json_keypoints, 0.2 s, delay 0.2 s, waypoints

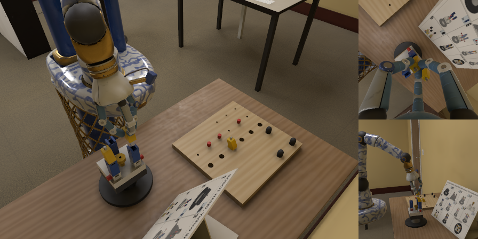R 459 -133 233, 29 1 -96, 40 -91 11, 13, tips 0 -18 147, 8 4 143, -14 8 147. Base. Camera 873 -322 704, -54 45 -71, 66 75 -2
{"arm": {"points": [424.3, -134.7, 348.2, 452.3, -117.9, 231.5, 465.8, -148.1, 235.2], "thumb": [0.0, -18.5, 146.6], "index": [7.6, 4.1, 143.5], "middle": [-14.4, 8.3, 146.7]}, "base": [0.0, 0.0, 0.000]}

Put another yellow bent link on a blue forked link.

{"arm": {"points": [422.9, -136.5, 344.6, 454.7, -124.5, 229.1, 463.2, -142.5, 231.2], "thumb": [0.0, -6.4, 141.5], "index": [6.7, 2.7, 142.8], "middle": [-5.2, -4.9, 139.5]}, "base": [0.3, 0.1, 0.000]}
